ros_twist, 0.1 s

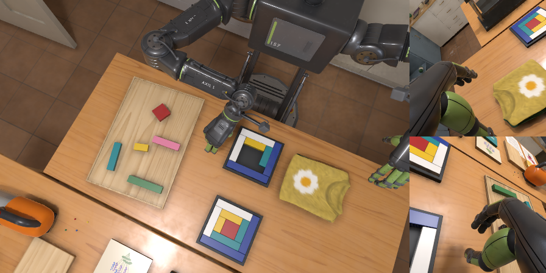R 468 -89 79, 5 -1 -100, 94 -33 5, 33, tips 15 23 124, 23 70 125, 6 71 126, -10 40 66, -21 39 59. L 384 329 291, 0 0 -100, -100 0 0, 96, tips 15 12 123, 21 -106 124, 4 -106 125, -13 -107 122, -28 -104 102. Base. Camera 692 -32 1014, -24 -12 -96, -41 91 -1

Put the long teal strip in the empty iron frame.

right_twist: {linear: {x: 0.081, y: -0.167, z: 0.000}, angular: {x: 0.00, y: 0.02, z: -0.52}}
right_gripper: {position: 0.033}
right_thumb: {thumb_x: 0.000, thumb_y: 0.000, thumb_z: 0.000}
right_index: {index_x: 0.000, index_y: 0.000, index_z: 0.000}
right_middle: {middle_x: 0.000, middle_y: 0.000, middle_z: 0.000}
right_ring: {ring_x: 0.000, ring_y: 0.000, ring_z: 0.000}
right_little: {little_x: 0.000, little_y: 0.000, little_z: 0.000}
left_twist: {linear: {x: 0.000, y: 0.000, z: 0.000}, angular: {x: 0.00, y: 0.00, z: 0.00}}
left_gripper: {position: 0.096}
left_thumb: {thumb_x: 0.000, thumb_y: 0.000, thumb_z: 0.000}
left_index: {index_x: 0.000, index_y: 0.000, index_z: 0.000}
left_middle: {middle_x: 0.000, middle_y: 0.000, middle_z: 0.000}
left_ring: {ring_x: 0.000, ring_y: 0.000, ring_z: 0.000}
left_little: {little_x: 0.000, little_y: 0.000, little_z: 0.000}
cmd_vel: {linear: {x: 0.000, y: 0.000}, angular: {z: 0.00}}
